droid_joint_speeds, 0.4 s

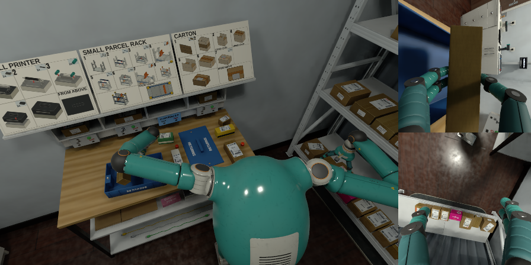R joints -42 64 66 130 -91 93 158, 199 -519 71, 0 0 -100, 87 50 0, 126, tips 0 -75 146, 12 74 147, -12 74 147. L joints 87 105 -82 110 -113 115 134, 314 621 119, -46 71 -53, -6 57 82, 50, tips 0 34 145, 12 -33 147, -12 -33 146. Torso joints 387. Base. Camera -365 265 1084, 67 -5 -74, -11 -99 -3

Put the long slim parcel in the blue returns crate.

[0.00, 0.00, 0.00, 0.00, 0.00, 0.00, 0.00, 0.00, 0.000, 0.000, 0.000, 0.000, 0.000, 0.000, 0.000, 0.000, 0.000, -0.02, -0.02, -0.01, -0.01, 0.00, -0.02, 0.02, 0.72, 0.000, 0.000, 0.000, 0.000, 0.000, 0.000, 0.000, 0.000, 0.000, 0.000, 0.000, 0.000, 0.000]
